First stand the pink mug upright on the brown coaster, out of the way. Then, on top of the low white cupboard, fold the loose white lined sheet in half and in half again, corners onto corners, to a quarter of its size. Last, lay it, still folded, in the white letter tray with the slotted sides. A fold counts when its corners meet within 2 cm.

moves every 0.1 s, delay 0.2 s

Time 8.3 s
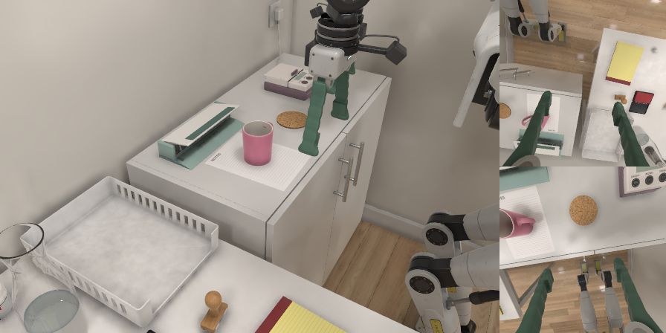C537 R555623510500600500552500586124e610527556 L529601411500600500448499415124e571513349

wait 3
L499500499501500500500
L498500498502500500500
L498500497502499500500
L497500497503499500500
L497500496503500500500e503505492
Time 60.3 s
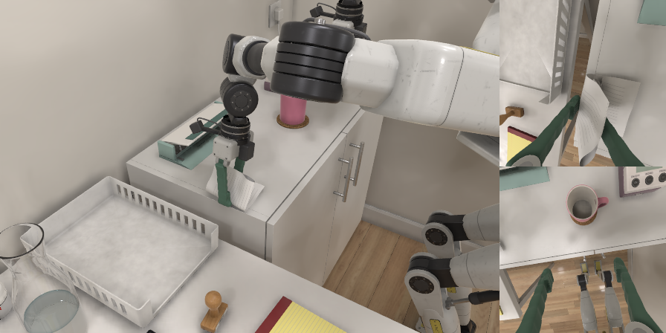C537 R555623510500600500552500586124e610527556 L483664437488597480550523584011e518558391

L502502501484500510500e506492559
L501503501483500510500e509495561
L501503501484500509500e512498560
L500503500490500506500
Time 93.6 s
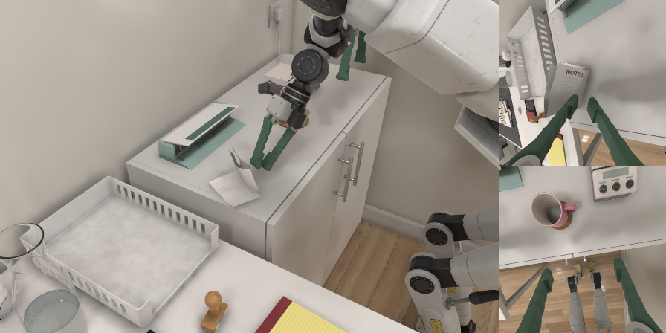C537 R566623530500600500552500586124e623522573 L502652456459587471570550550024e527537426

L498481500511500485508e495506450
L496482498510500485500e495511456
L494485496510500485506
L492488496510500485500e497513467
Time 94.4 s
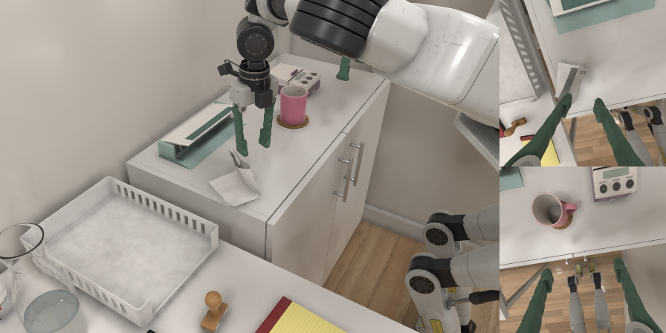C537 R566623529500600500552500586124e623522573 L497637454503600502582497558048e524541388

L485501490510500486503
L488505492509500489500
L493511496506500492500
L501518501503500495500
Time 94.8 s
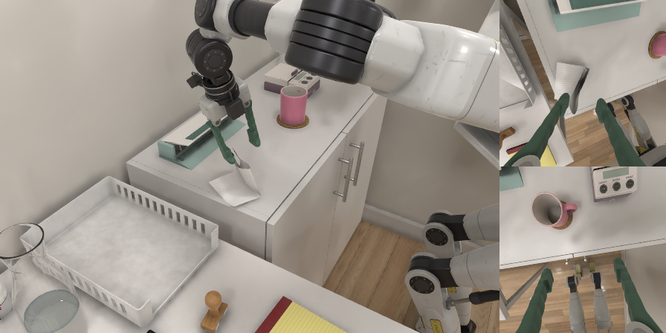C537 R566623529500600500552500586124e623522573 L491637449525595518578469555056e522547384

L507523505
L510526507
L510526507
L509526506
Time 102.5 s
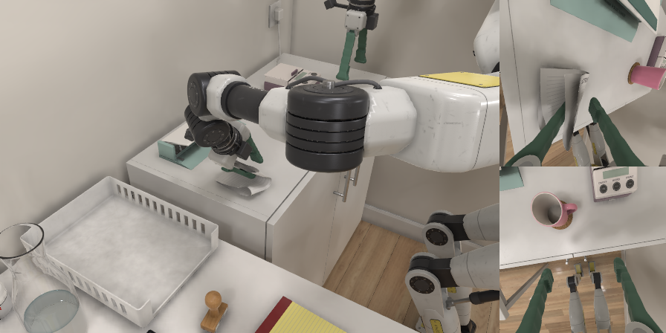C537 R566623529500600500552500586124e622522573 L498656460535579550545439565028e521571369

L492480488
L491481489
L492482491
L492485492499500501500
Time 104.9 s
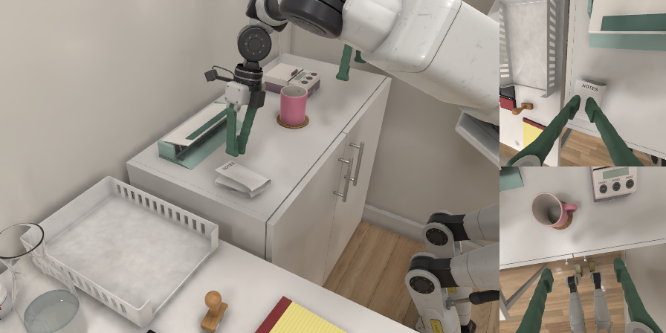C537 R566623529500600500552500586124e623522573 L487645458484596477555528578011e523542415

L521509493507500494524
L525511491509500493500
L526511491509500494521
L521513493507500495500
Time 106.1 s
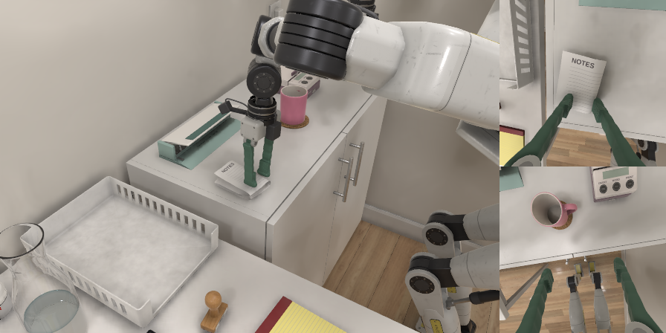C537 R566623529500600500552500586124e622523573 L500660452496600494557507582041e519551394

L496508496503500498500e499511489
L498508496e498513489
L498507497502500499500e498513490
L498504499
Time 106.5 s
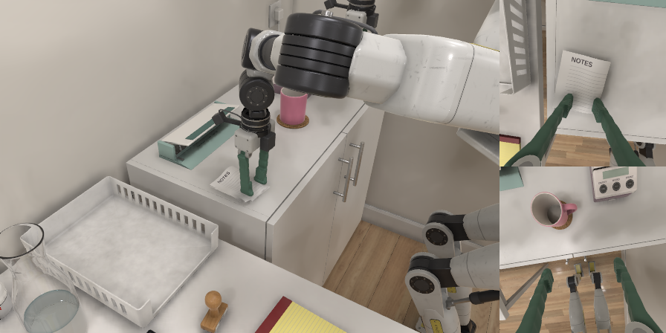C537 R566623529500600500552500586124e623523573 L498664449499600499557502582041e519555388

hold
L500500500
L501497501499500500500
L503490503498500501500
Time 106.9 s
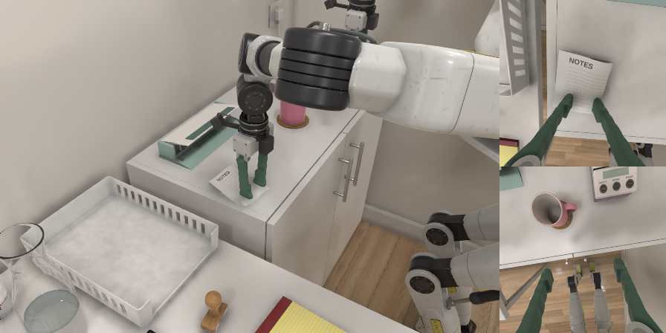C537 R566623529500600500552500586124e622522573 L498664449500600500557500582041e518558385

L504483506
L503480510498500502500
L499481513e503482518
L491485517498500501500
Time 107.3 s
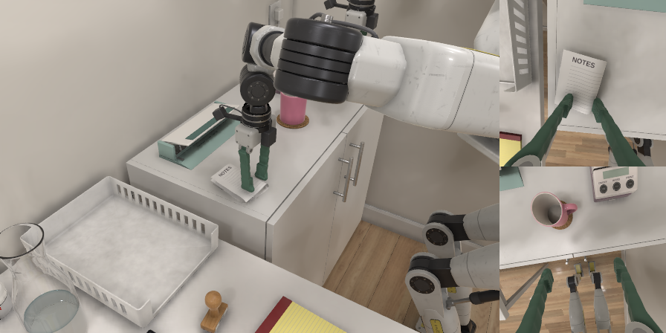C537 R566623529500600500552500586124e622522573 L499659450498600499557502582041e519556387

L483488518498500501500
L481491519498500501500
L481493518
L486500513498500502500
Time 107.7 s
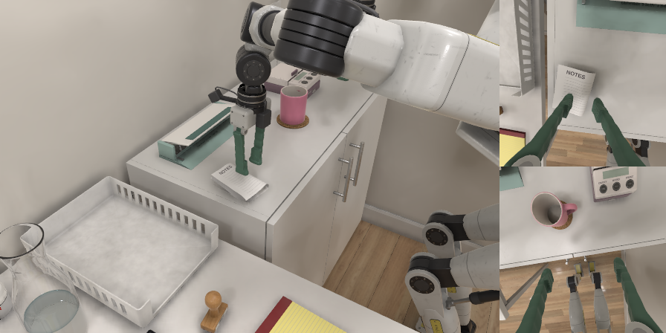C537 R566623529500600500552500586124e622523573 L494653457497600496557505582041e519550396

L492508506497500503500
L496514500
L496516497499500501500
L496515495501500499500
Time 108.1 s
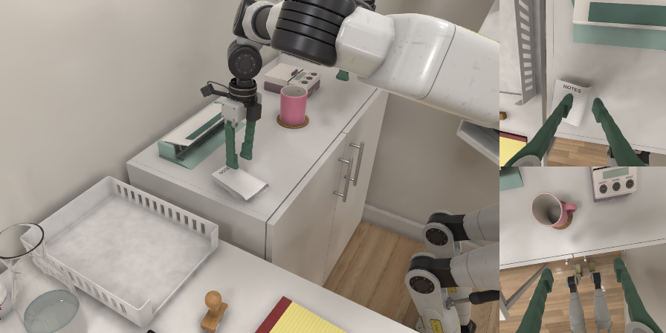C537 R566623529500600500552500586124e622523573 L489655462494600492557510581041e518551406

L496513494504500498500
L495511493505500498500
L495510493504500498500
L496509494503500498500
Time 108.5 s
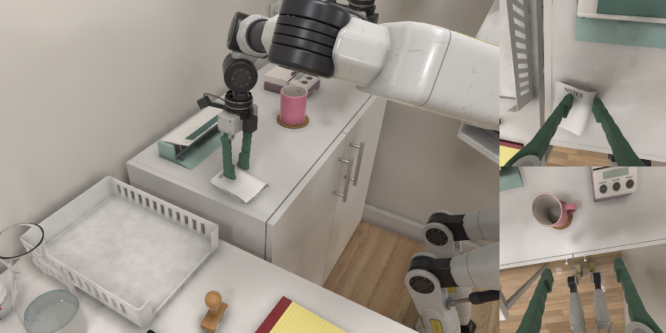C537 R566623529500600500552500586124e623523573 L487660460496600495557506582041e517554404

L497508496502500498500
L498506497
L498505498501500499500
hold
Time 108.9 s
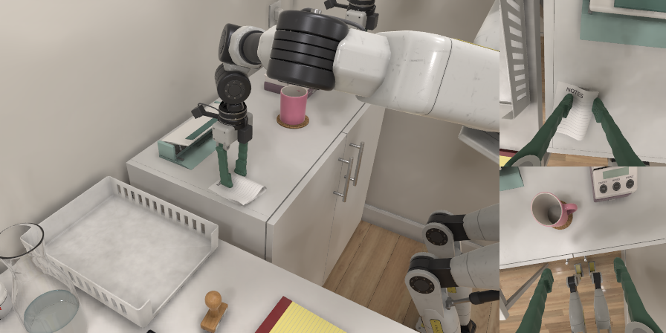C537 R566623529500600500552500586124e623523573 L485664458499600499557501582041e517558399

L500502499
L501498501
L502492502499500501500
L505485505498500501500
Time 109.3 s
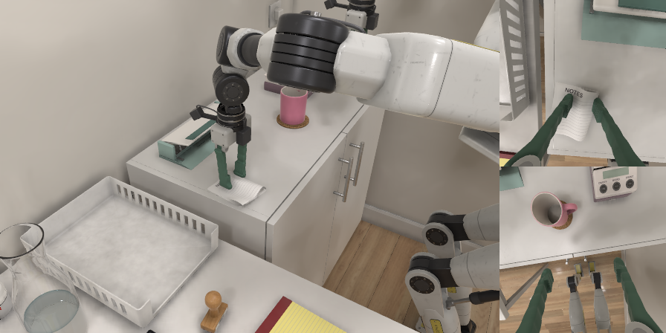C537 R566623529500600500552500586124e622523573 L485664457500600500557500582041e517558398

L506480508497500502497
L506481510494500504500
L505484510491500507495
L505487510488500509500e507483540
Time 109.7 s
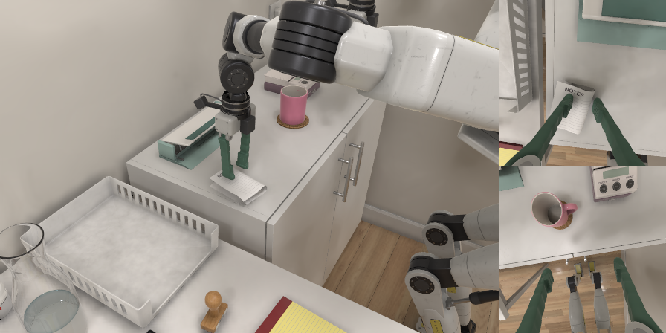C537 R566623529500600500552500586124e622523573 L487658460497600497557504582041e517555400

L504490509485500510497e512479550
L503490508484500511500e515483556
L503490508485500510500e517487553
L502493505491500506500e513491534
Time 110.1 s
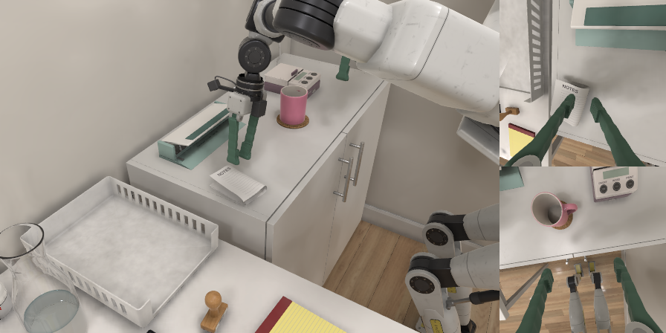C537 R566623529500600500552500586124e622522573 L489652464484596478555527579033e520547417

hold
hold
hold
L501504491504501497489
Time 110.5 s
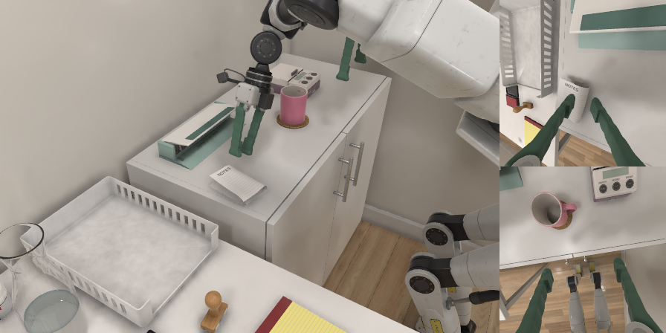C537 R566623529500600500552500586124e622523573 L490650466477592468553540575033e525544431

L502507482508502494477
L501509477510503493500
L502510479509504493500
L502511487506502495500
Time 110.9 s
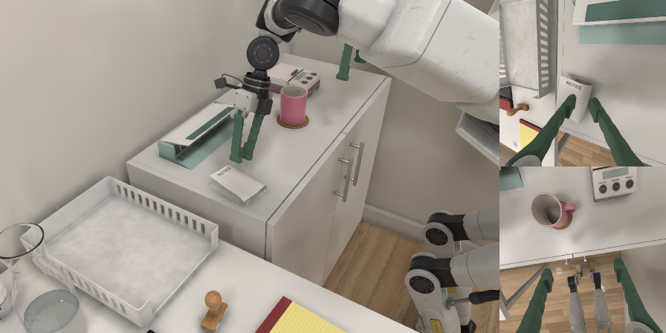C537 R566623529500600500552500586124e623523573 L490652461482595475556531577023e523544423

L500512495
L499513498501500499500
L498512498502500499500
L498511497503500498500
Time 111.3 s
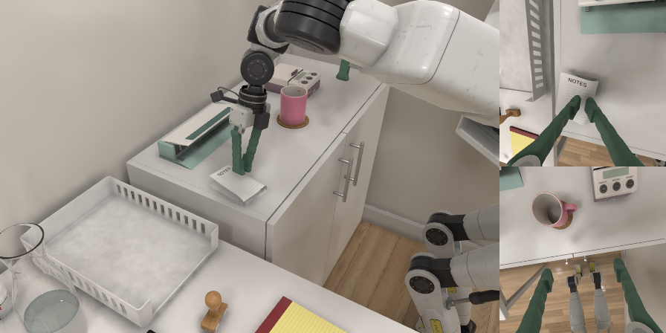C537 R566623529500600500552500586124e623523573 L491657456486597482560522577010e520546409

L498510497504500497500
L498509498505500496500
L498508498505500496500
L498508497505500496500e496514483
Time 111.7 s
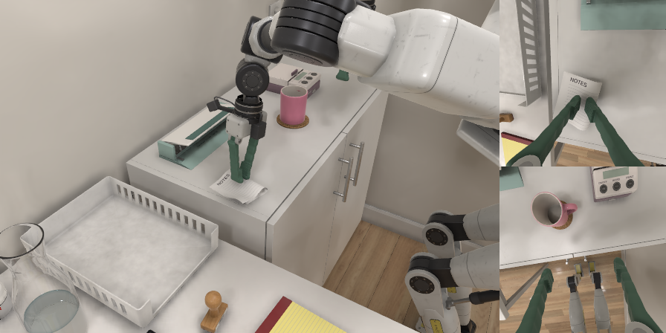C537 R566623529500600500552500586124e623523573 L490662454490599487560516578010e519550405

L499508498505500496500e496515482
L499506498504500497500e497513486
L499504499e498509492
hold
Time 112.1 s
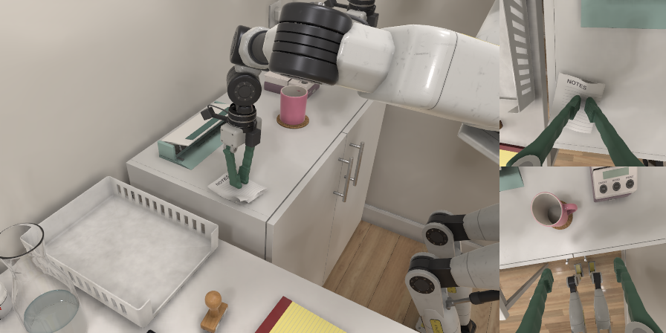C537 R566623529500600500552500586124e622523573 L489665454496600495561506579009e517556397

L500502500
L501496501497500502500
L502488502494500504500
L504479505491500507500
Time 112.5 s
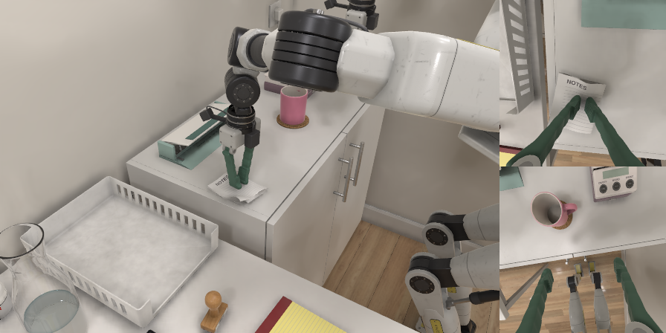C537 R566623529500600500552500586124e622523573 L489665454496600495561506579010e517557396

L504474508490500508500
L499481512493500505500
L491491515497500502500
L488497515
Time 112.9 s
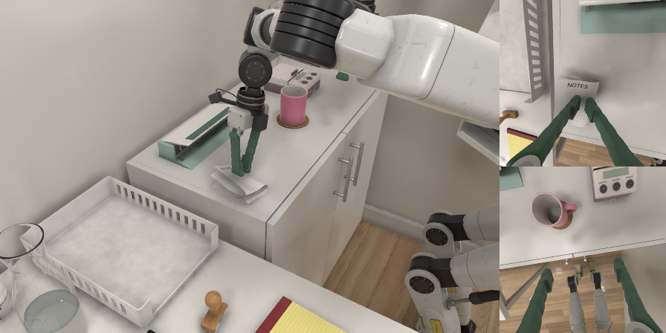C537 R567623529500600500552500586124e622523573 L490655457486598483560522577010e519550408

L489499513
L493504508
L496510503
L497513500501500500500
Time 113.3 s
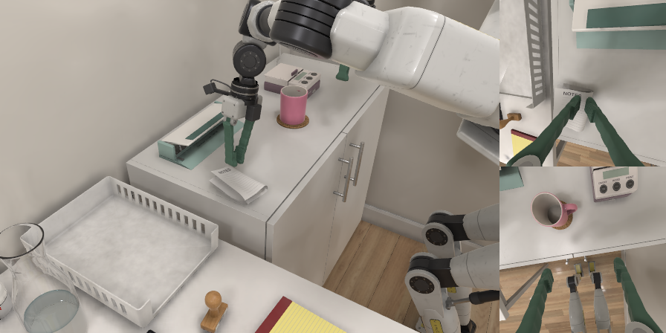C537 R566623529500600500552500586124e622523573 L486655462486597482560523577010e519550414

L498512499502500499500
L498511498503500498500
L498510497504500497500
L498509497505500496500
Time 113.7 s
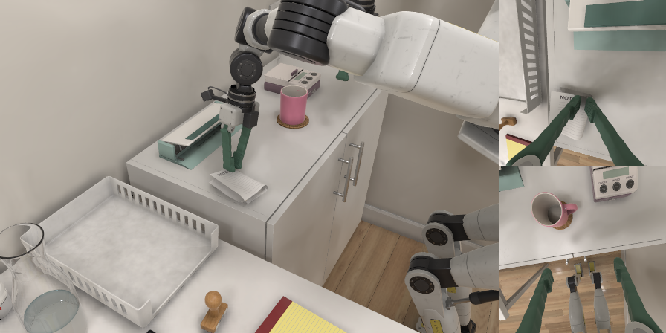C537 R566623529500600500552500586124e623523573 L485660462487598483560521577010e518553415

L497508497506500496500
L498507497506500496500
L499507498505501496500
L499506499504500497500
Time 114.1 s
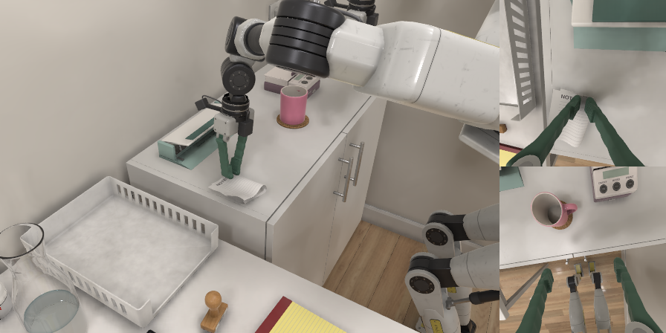C537 R566623529500600500552500586124e623523573 L483664461494599492561510579010e517557407

L499504500
Le500499499
L500502500
L501495501497500502500
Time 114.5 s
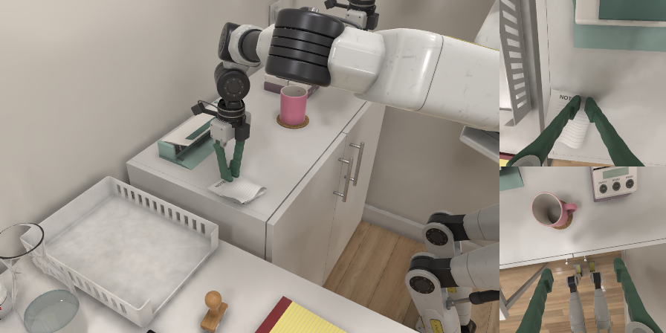C537 R566623529500600500552500586124e623523573 L483665461496600496561506579009e516559405

L502487502494500505500
L504479505491500507500
L506474507490500508512
L508478507489500509500e510480532
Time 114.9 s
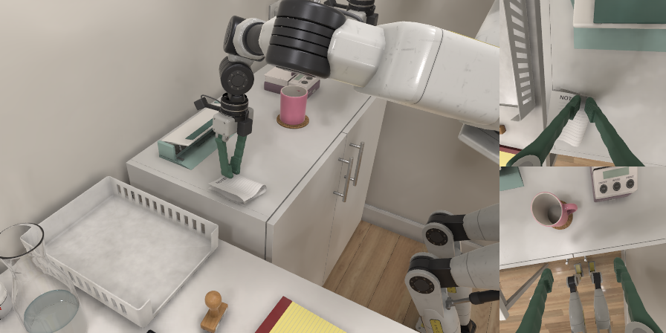C537 R566623529500600500552500586124e622523573 L484660462491599488561515578010e518554410

L510485505489500508523e512480534
L511488504490500507500e514481535
L510488503491500507500e516480532
L507493502494500505500
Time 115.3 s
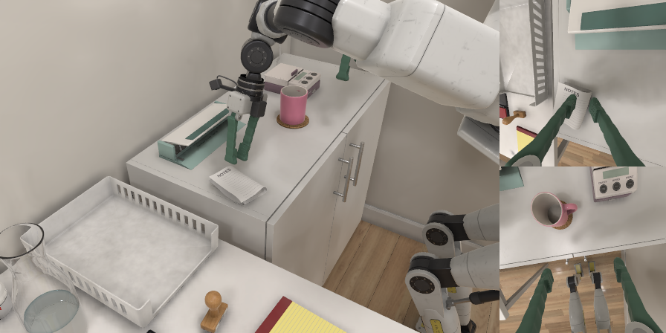C537 R566623529500600500552500586124e622523573 L488652464479594474558534574033e522546424

hold
hold
hold
L500500500
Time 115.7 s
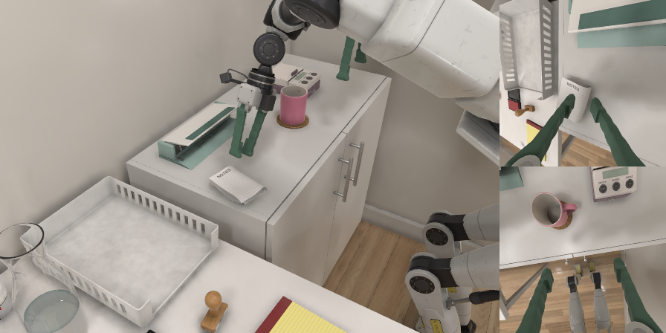C537 R566623529500600500552500586124e622523573 L490650465475591469556540572033e525543430

hold
L499501498499502500500
L495505493498505501500
L495509492497506503503
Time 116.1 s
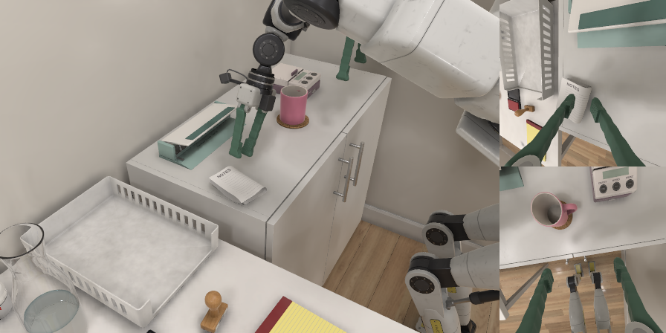C537 R566623529500600500552500586124e622523573 L490650465475592469556540572033e525543430

L497512496497503503503
L499513499497501503500
L499514500497500503500
L499513499497500503500
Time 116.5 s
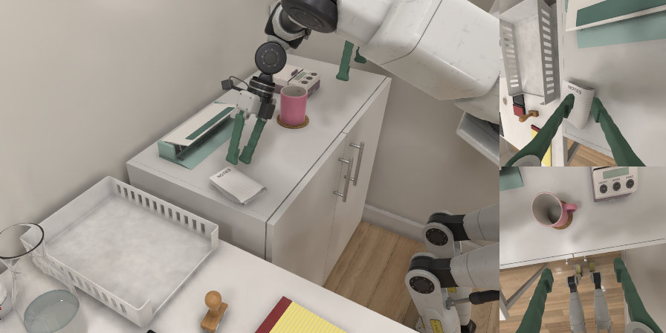C537 R566623529500600500552500586124e623523573 L488654462470589466559545567036e524544430

L500511499496500503500
L500508500
L500507501499500501497
L499507499503500498492
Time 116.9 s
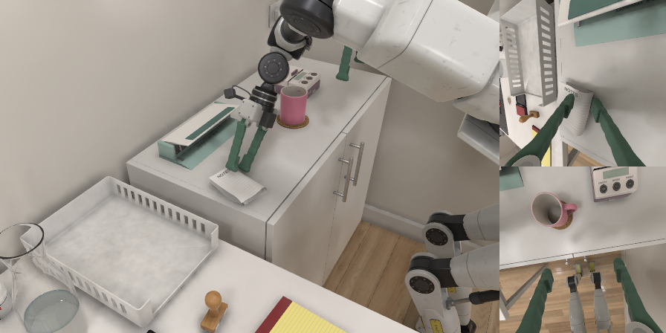C537 R566623529500600500552500586124e622523573 L488660462466586462557551564036e524549436

L500506499507500494500
L500504500509500492495
L500504501510500491500
L501504501510500491495
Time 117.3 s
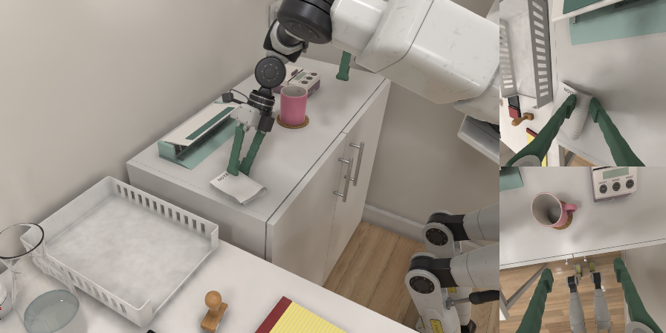C537 R566623529500600500552500586124e623523573 L488662462471590467559544567025e523550433

L501503501509500492500e495498473
L501503501507500494494
L501502502504500497500
L502502502501500499495
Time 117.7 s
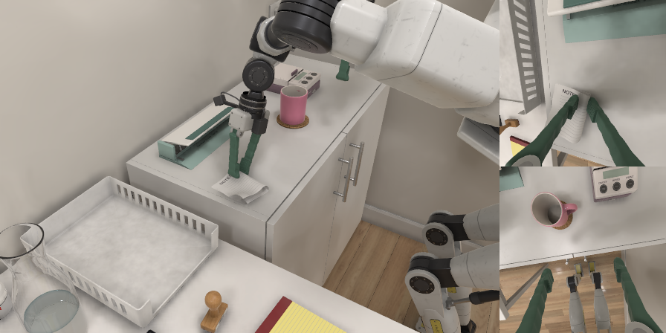C537 R566623529500600500552500586124e623523573 L488664462482596480564527572016e520550421

L502502502
L502502502499500501496
L502501502498500502500
L501501501498500502500
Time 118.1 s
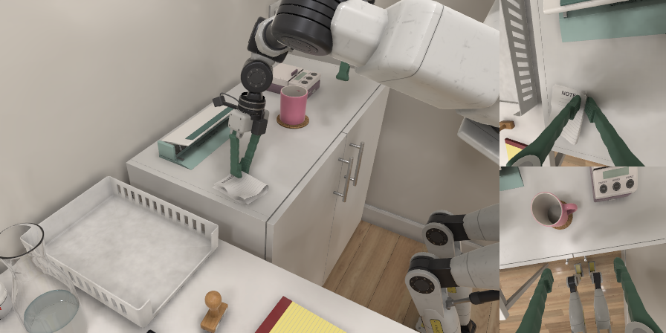C537 R566623529500600500552500586124e622523573 L489664463483597481564525573007e520551419

hold
hold
L500500500
hold
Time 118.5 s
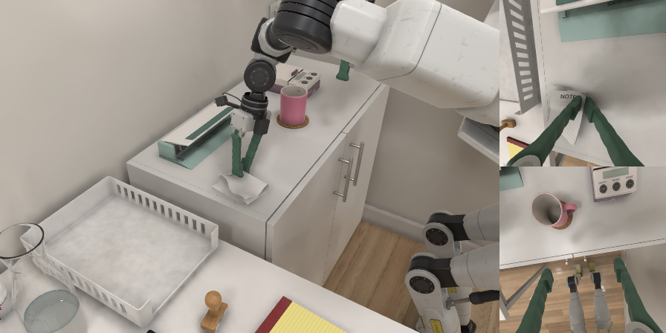C537 R566623529500600500552500586124e622523573 L489665464481596479563528572005e520551421

hold
L499498499499500501509
L499496498498500502520
L499494498497500502500
L499493499497500502530
L499490500498500502500
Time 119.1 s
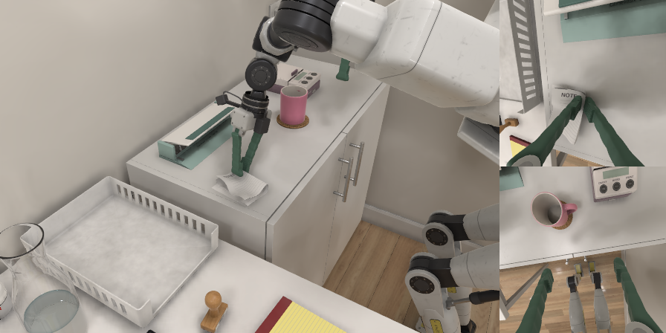C537 R566623529500600500552500586124e622523573 L489664463480595477563530571008e520550422

L499486500498500502509
L500482500
L500481500
L500480499
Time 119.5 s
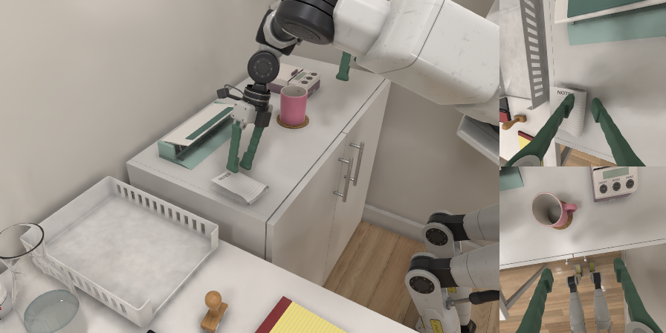C537 R566623529500600500552500586124e622523573 L489658463477594474562535570035e522548424

L500481499
L500488500
L500496500500500499500
hold
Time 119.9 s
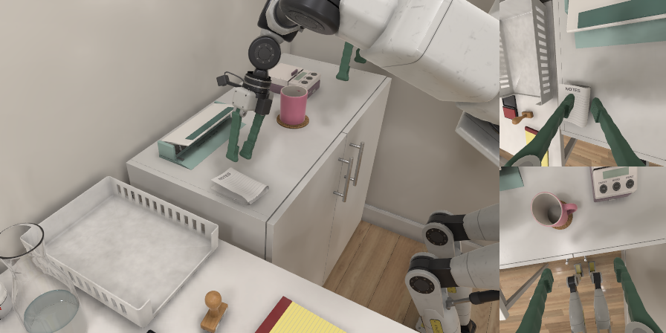C537 R566623529500600500552500586124e622523573 L489650463477594474562535570035e523543422

hold
L496500495506498496504
L491500490511496491507
L489500486514495489500
